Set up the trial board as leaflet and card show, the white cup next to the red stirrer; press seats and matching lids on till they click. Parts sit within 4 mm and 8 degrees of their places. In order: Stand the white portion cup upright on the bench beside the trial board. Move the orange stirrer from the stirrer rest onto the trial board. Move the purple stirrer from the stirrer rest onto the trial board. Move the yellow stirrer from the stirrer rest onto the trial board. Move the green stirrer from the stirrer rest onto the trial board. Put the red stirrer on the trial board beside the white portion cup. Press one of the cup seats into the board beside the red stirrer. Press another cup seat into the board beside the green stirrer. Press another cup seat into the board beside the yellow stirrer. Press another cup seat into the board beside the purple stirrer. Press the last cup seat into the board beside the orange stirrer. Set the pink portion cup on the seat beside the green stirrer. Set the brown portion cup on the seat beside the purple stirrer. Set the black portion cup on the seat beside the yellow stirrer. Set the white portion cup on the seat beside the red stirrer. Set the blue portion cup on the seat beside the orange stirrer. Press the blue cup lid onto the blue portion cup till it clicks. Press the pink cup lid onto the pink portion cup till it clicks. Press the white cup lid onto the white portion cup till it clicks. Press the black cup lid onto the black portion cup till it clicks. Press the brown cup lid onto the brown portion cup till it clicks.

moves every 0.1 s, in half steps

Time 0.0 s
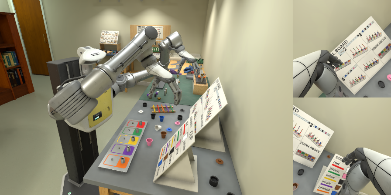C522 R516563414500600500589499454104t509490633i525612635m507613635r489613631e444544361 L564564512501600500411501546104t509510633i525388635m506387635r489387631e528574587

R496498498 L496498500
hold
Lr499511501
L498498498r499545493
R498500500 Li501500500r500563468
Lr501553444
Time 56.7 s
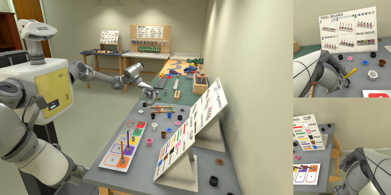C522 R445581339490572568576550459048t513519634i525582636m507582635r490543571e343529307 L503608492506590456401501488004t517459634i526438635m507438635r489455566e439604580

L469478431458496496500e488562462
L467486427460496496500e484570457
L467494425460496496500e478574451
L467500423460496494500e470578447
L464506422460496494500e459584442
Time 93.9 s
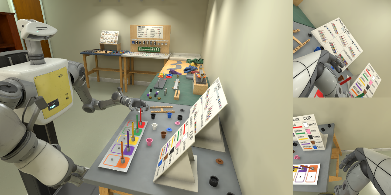C522 R445581339490572569576550459048t513519634i525582636m507582635r490543571e343529307 L488609476522503403403496478066t512488634i525403636m507410635r489457571e385646558

Lt501492500i500510500m500505500
Lt500498500i500511500m500505500
Lt500498500i500505500
Li500505500m500502500
Lt500497500i500501500m500502500
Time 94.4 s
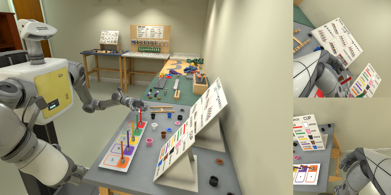C522 R445581339490572569576550459048t513519634i525582636m507582635r490543571e343529307 L488609476522503403403496478047t513481634i525417636m507418635r489457571e385646558

Lt500501500m501500500
Lt500500499i500501500m500499500
Lt500500499m500499500
Lt500499500
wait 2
L502478500510500502500
L508458496522500505500
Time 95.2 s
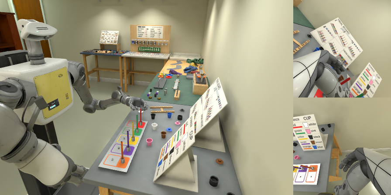C522 R445581339490572568576550459048t513519634i525582636m507582635r490543571e343529307 L488606475522507403403496477046t514480634i525418636m507418635r489457571e386646558

L520452489532500507500
L529458483536498506500
L541464478538498508500
L547472474538498508500e642462490
L551480466538500508500e641452482
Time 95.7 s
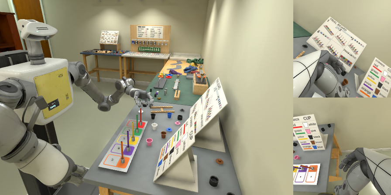C522 R445581339490572568576550459048t513519634i525582636m507582635r490543571e343529307 L498599470522538410403496475046t514480634i525418636m507418635r489457571e415641556

L552486462538500508500e635444476
L556488459538500508500e631436470
L560490459538498508500e622432463
L562492459538498508500e612430457
L562496459538498508500e600428454
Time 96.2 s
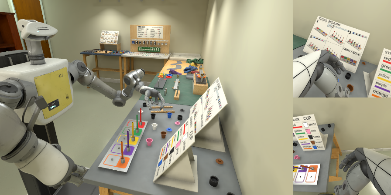C522 R445581339490572568576550459048t513519634i525582636m507582635r490543571e343529307 L514598459518567428404497474046t514480634i525418636m507418635r489457571e447625548

L558504461538498508500e586432450
L554510462538500508500e576432451
L550518462538500508500e572422463
L548524464536500508500e569410475
L547530466536498508500e563404475
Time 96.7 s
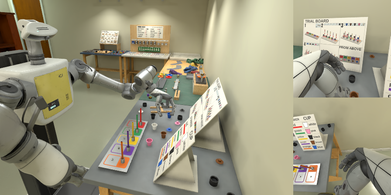C522 R445581339490572568576550459048t513519634i525582636m507582635r490543571e343529307 L526603451512587452404498473046t514480634i525418636m507418635r489457571e467606538

L543536468536498508500e557406465
L541542468536500508500e548414456
L539546470536500508500e542422444
L539550470536500508500e537424434
L537556472536500508500e531432425
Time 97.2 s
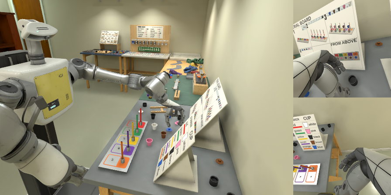C522 R445581339490572568576550459048t513519634i525582636m507582635r490543571e343529307 L538616443504599487404500471046t514480634i525418636m507418635r489457571e479584526

L531548477530500509500e521448427
L523536481524500505500e513460435
L510518490512500503500e506478462
L502506496504500500500
hold
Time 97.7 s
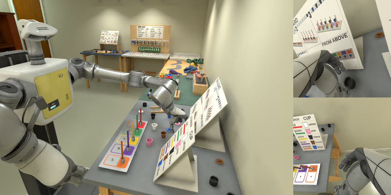C522 R445581339490572568576550459048t513519634i525582636m507582635r490543571e343529307 L543623440500600501404501471046t514480634i525418636m507418635r489457571e482575514

hold
hold
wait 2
L498500502
hold
hold
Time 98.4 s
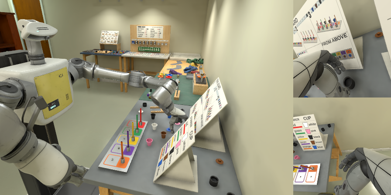C522 R445581339490572569576550459048t513519634i525582636m507582635r490543571e343529307 L542623440501600501404501471046t514480634i525418636m507418635r489457571e482575514

hold
L498514502
L496530502
L496538502
L496530502498500500500
L496518502
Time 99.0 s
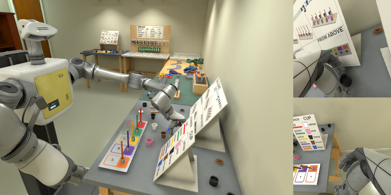C522 R445581339490572569576550459048t513519634i525582636m507582635r490543571e343529307 L542630440500600501404501471046t514480634i525418636m507418635r489457571e482578514

hold
hold
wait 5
Lt500497500i500504500m500504500
Lt501494500i500507500m500507500
Lt501491500i500510500m500510500
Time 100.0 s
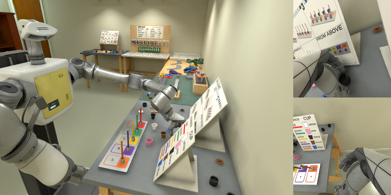C522 R445581339490572569576550459048t513519634i525582636m507582635r490543571e343529307 L542631440500600500404501471040t514478634i525422636m507421635r489457571e482579514

Lt501491500i500506500m500505500
Lt501497500i500505500m500505500
Lt500497500i500503500m500503500
Lt501490497i499507498m500506498r500500499
Lt502477493i499511497m499510496r500500497
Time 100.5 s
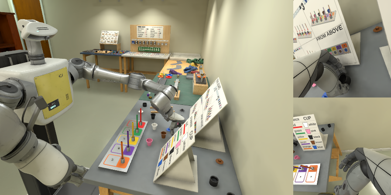C522 R445581339490572569576550459048t513519634i525582636m507582635r490543571e343529307 L542631440500600500404501471025t515470634i525430635m507429635r489457571e482579514

L496484504t502473491i498513496m499512495
L490460508t502478493i498511497m500510496r500500497
L481434513t502479494i498512497m500511496r500500497
L465416518t501481495i499511497m500510497r500500497
L457404520t501483495i499510497m500509497r500500497e507440528
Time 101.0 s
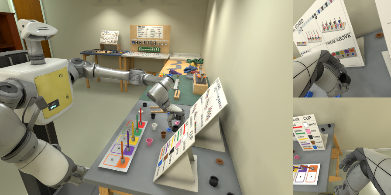C522 R445581339490572569576550459048t513519634i525582636m507582635r490543571e343529307 L537617442501600500404501471023t515469634i526430636m507429635r489457566e483573518

L455400522t501486496i499508497m500507497r500499497e507430524
L453400524t500489497i499506498m500505498r500499497e505416528
Re506504498 L445402526t500491498i499505499r500499497e501410528
L437408533502496502500t500492498m500504499r500499498e495412530
L430418539502494502500t500491498e490406535
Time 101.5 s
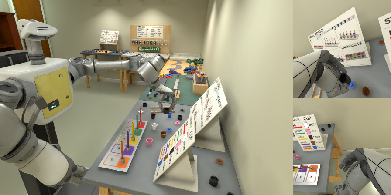C522 R445581339490572569576550459048t513519634i525582636m507582635r490543571e343529307 L524593449502600500405502470025t515470634i526430636m507429635r489455561e483552527

L420440546500490504500t500491498r500498499e484406537
L410458550500486504500t500491498e478404539
L402476552500484504500t500492498i499505499e475412531
L398490551502484502500t500492498i499504499e473416525
L396502551502482502500t500492499m500503499e473422517
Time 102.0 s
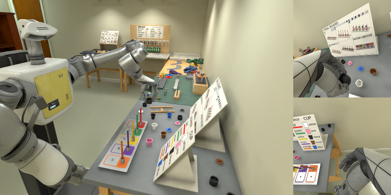C522 R445581339490572569576550459048t513519634i525582636m507582635r490543571e343529307 L503586460502600500408502460025t515471634i526430636m507429635r489453560e477529536

L396510551502482504500t500492499e472428509
L402526546500484504500t500492498e476438499
L414552540500486504500t500493498e491474486
L435580531502488504500t500494498i499503499m500502499r500501501
L461600520t500494499
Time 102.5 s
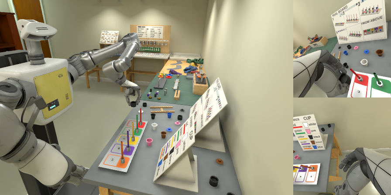C522 R445581339490572569576550459048t513519634i525582636m507582635r490543571e343529307 L480596470501600500414501448025t515471634i526430636m507429635r489454561e474519536

L480610511t500492498i499504499m500503499
L490610506t500488497i499506498m500505498
L496594504t501487497
L500572504t500488497i499507498m500506498r500499499
L502542504t501487496
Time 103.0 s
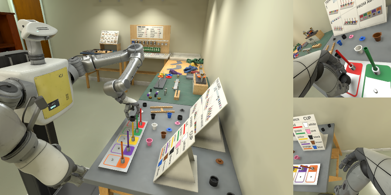C522 R445581339490572568576550459048t513519634i525582636m507582635r490543571e343529307 L478623471500600502415501448024t515470634i526430635m507429635r489454561e480535531

L500518504t501486496i499508498
L498502502t500486496
Lt500486497m500507498
Lt500486497
L498500502498500498500t500486496
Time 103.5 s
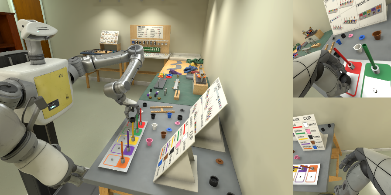C522 R445581339490572569576550459048t513519634i525582636m507582635r490543571e343529307 L478624471500600501415501448024t515470634i526430635m507429635r489453560e481537530

L498502504496500494500t500487496i499507498
L498502504t500489497i499506498m499505498
Lt500490498i499506499
L500500502t500489498
Lt500488497m500505498
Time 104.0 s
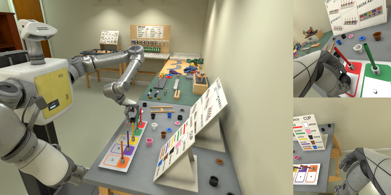C522 R445581339490572569576550459048t513519634i525582636m507582635r490543571e343529307 L478624472502600500415502448024t515470634i526430636m506430635r489453560e481537531

Lt500489497
L498498502t500491498m500504499
Lt500493498i499505499m500503499
L498502502498500498500t500493498i499504499
L498506502t500493499
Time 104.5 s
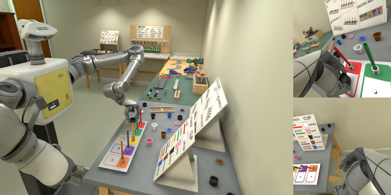C522 R445581339490572569576550459048t513519634i525582636m507582635r490543571e343529307 L478625472503600499415502448025t515471634i526430636m506429635r489453560e481538531

L498512504498500498500t500492499r500500501
L500514504t500491498
L498514504t500492498r499500500
L498514502t500493498m500502499
L498510502t500494499r500501500
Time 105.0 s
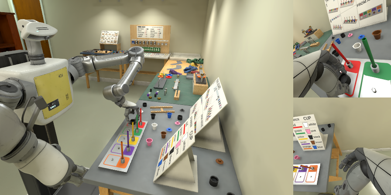C522 R445581339490572569576550459048t513519634i525582636m507582635r490543571e343529307 L478628472504600498415502448025t515471634i526430636m506429635r488453561e481540530

Lt500493498
Lt500489497i499506498m500504499
Lt500487497i499507498m500505499
Lt500487497r500499499
L498498504t500490498i499506499m500504499
L498494502t499492498i499505499m500503499
L498490502t499493499i499504499
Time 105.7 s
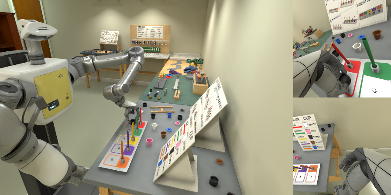C522 R445581339490572569576550459048t513519634i525582636m507582635r490543571e343529307 L478628472504600498415502448025t515471634i526430636m506430635r489453560e481540530

L498486504t499494499m501502500r500500501
Lt499494499i499503499r500501501
L498490502t499494498m500501499r500501502
L498494502t499495499m500501499r500501502
Lt499495499r500501502
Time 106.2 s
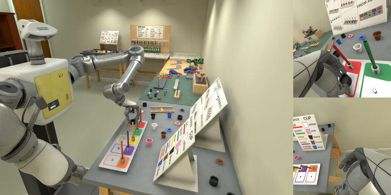C522 R445581339490572569576550459048t513519634i525582636m507582635r490543571e343529307 L478626472503600498415502448026t515471634i525429636m507429635r489454563e481539531

Lt499496499i500502499
Lt500499500i500501500m500501500r500500499
L498494504t500500499i500499500m500499500
Lt500501500
L498490502i500499500m500499500
L500474504t500501500i500499500m500498500
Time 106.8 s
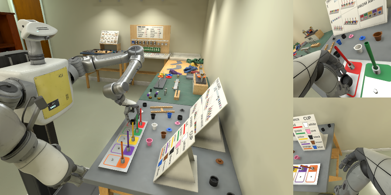C522 R445581339490572569576550459048t513519634i525582636m507582635r490543571e343529307 L478625472503600498415502448029t515473634i526428636m507428635r489455562e481538531

L503456514500498500500t500503500i500497500m500496500
L508456544500494500500t499506500i500493500m500493500r500501503e478462551
L515468577500490502500t499507500i500491500m500492500r500501506e466466582
L522484597500488502500r500501506
L527494603500488502500r500501505
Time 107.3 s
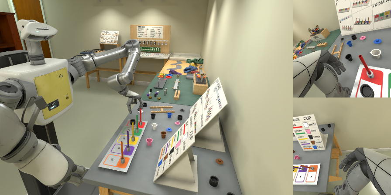C522 R445581339490572569576550459048t513519634i525582636m507582635r490543571e343529307 L482617488503600498419501442045t514480634i526418636m507419635r489456568e474530547

L527500605502488502500r500501504
L527500603502488502500
L527502605502488502500
L527506603502488500500
L527510603502488500500e439498571
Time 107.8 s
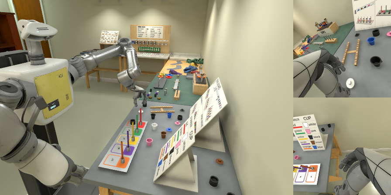C522 R445581339490572569576550459048t513519634i525582636m507582635r490543571e343529307 L489618511501600500425501434046t513481634i526418636m507418635r489457571e458530572

L526512599502490500500e443498559
L524514597502490500500
L522516595502490500500
L518516579500492500500
L512512555500494500500
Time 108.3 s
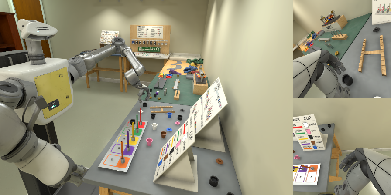C522 R445581339490572569576550459048t513519634i525582636m507582635r490543571e343529307 L495622537500600501431500428046t513481634i526418636m507418635r489457571e444530586

L505506528
hold
hold
hold
hold
hold
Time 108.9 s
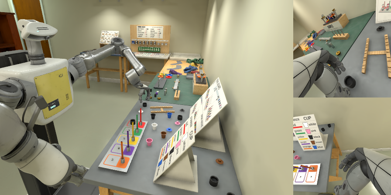C522 R445581339490572568576550459048t513519634i525582636m507582635r490543571e343529307 L496623539500600501431501427046t513481634i526418636m507418635r489457571e442531587

hold
L500500498
hold
hold
L498498502
hold
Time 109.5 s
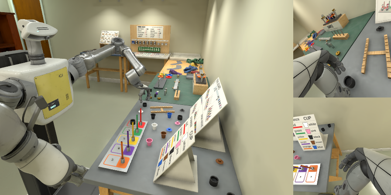C522 R445581339490572568576550459048t513519634i525582636m507582635r490543571e343529307 L496623538500600501431501427046t513481634i526418636m507418635r489457571e442531587

L498508502
L500526500
L502538498
L502538498
L500526498
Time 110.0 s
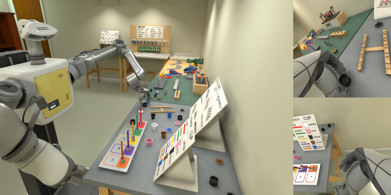C522 R445581339490572568576550459048t513519634i525582636m507582635r490543571e343529307 L497630538500600501431501427046t513481634i526418636m507418635r489457571e445533585

L498512500
hold
hold
hold
Lt501496500i500504500m500504500
Lt501493500i500508500m500507500
